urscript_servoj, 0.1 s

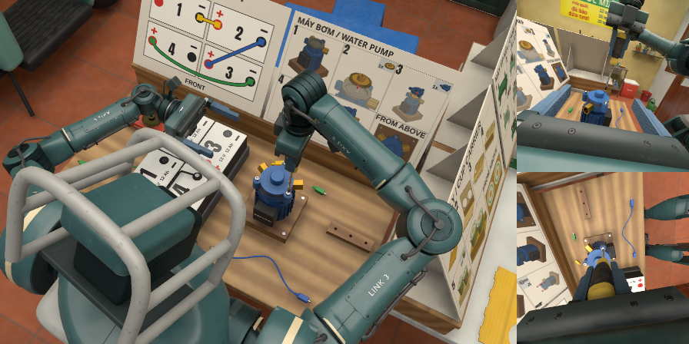R joints 104 24 -83 94 -76 102 -19, 437 -63 318, 1 -1 -100, -100 -3 -1, 29. L joints 38 51 -42 92 -32 63 -85, 465 130 244, 0 -100 -1, -100 0 1, 110. Torso joints 351. Base. Camera -98 -231 1163, 48 22 -85, 47 -88 3
servoj([1.8189, 0.4119, -1.4412, 1.6484, -1.3314, 1.7852, -0.3232]) # right
rq_move(188) # right
servoj([0.6702, 0.8822, -0.7366, 1.6115, -0.5648, 1.0956, -1.4764]) # left
rq_move(1) # left
set_torso([0.351])
set_base([0.000, 0.000, 0.0000])

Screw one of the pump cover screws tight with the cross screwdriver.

servoj([1.8319, 0.4198, -1.4657, 1.6571, -1.3231, 1.7606, -0.7293]) # right
rq_move(255) # right
servoj([0.6657, 0.8794, -0.7375, 1.6064, -0.5653, 1.0981, -1.4835]) # left
set_torso([0.354])
